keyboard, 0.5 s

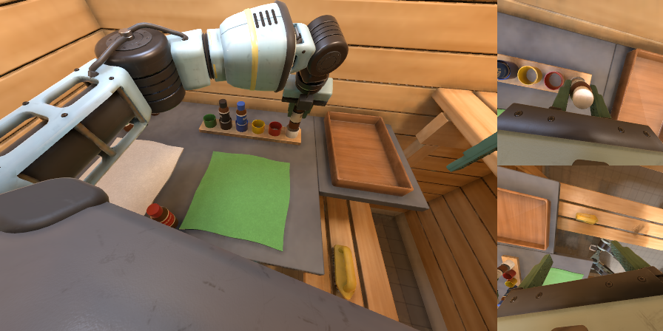R 329 198 86, 0 100 0, 26 0 -97, 110. L 149 318 424, 6 94 34, 98 0 -18, 33. Base. Head 20 54. Camera 1220, 0 81 58, 100 0 0

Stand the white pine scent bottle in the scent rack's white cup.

L> a1 f12 x33
